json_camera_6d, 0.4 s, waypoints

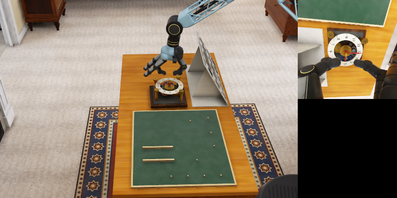R 108 -131 1892, -6 79 60, -100 -3 -7, 34, tips 0 -30 158, 30 125 157, 0 28 160, -30 124 157. Camera 1205, -1 -79 -61
{"arm": {"position": [0.108, -0.131, 1.892], "rotation": [0.041, 0.608, -0.793, -0.997, -0.026, -0.071], "gripper": 0.034, "thumb": [0.000, -0.030, 0.158], "index": [0.030, 0.125, 0.157], "middle": [0.000, 0.028, 0.160], "ring": [-0.030, 0.124, 0.157]}}

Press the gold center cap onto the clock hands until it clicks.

{"arm": {"position": [0.108, -0.136, 1.886], "rotation": [0.042, 0.607, -0.793, -0.997, -0.024, -0.070], "gripper": 0.034, "thumb": [0.000, -0.030, 0.158], "index": [0.030, 0.126, 0.157], "middle": [0.000, 0.027, 0.161], "ring": [-0.030, 0.124, 0.158]}}
